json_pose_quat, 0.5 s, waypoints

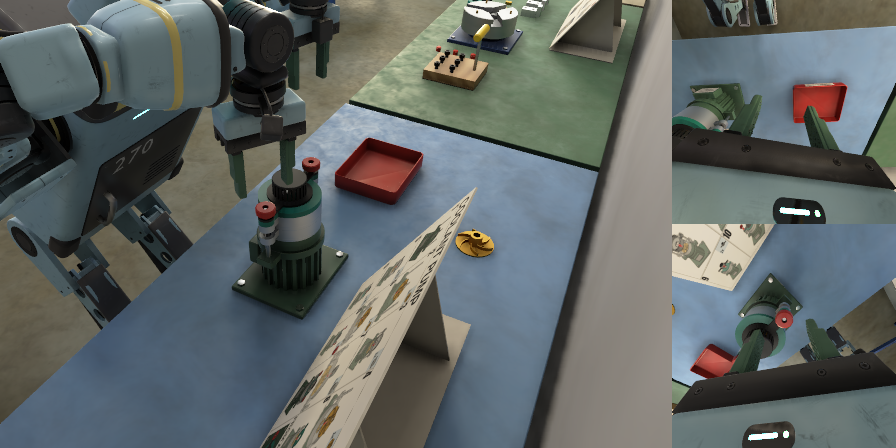R 415 -92 243, 0 0 -100, -53 -85 0, 60. L 309 210 252, -1 0 -100, 26 96 -1, 60. Base. Camera 793 -614 707, -34 68 -65, 88 47 3
{"right": {"position": [0.415, -0.092, 0.243], "rotation": [0.000, 0.961, -0.276, 0.002], "gripper": 0.060}, "left": {"position": [0.309, 0.210, 0.252], "rotation": [0.004, -0.133, -0.991, 0.002], "gripper": 0.060}, "base": [0.000, 0.000, 0.000]}

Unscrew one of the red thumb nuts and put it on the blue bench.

{"right": {"position": [0.415, -0.094, 0.219], "rotation": [0.001, 0.961, -0.276, 0.001], "gripper": 0.043}, "left": {"position": [0.310, 0.209, 0.252], "rotation": [0.006, -0.129, -0.992, 0.001]}}
